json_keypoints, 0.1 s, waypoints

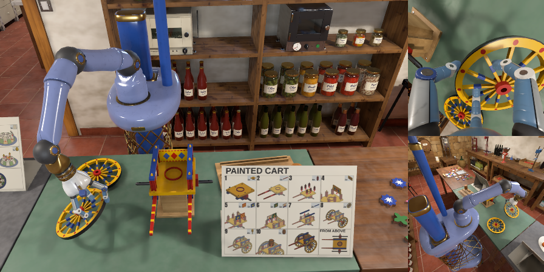R 626 -52 114, 0 37 -93, 12 -92 -37, 63, tips 0 -38 146, 35 20 146, -34 20 146. Base. Camera 1360 317 937, -80 1 -60, 2 100 -2
{"arm": {"points": [626.5, -96.7, 225.7, 621.3, -13.8, 129.7, 631.6, -90.1, 99.0], "thumb": [0.0, -38.2, 146.0], "index": [35.1, 20.0, 146.0], "middle": [-34.1, 20.3, 146.2]}, "base": [0.0, 0.0, 0.000]}

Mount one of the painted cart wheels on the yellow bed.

{"arm": {"points": [619.2, -101.1, 240.2, 614.2, -8.4, 156.8, 621.4, -66.1, 120.4], "thumb": [0.0, -10.0, 135.8], "index": [0.1, -0.3, 129.3], "middle": [0.5, 0.8, 130.2]}, "base": [-0.1, -0.4, 0.000]}
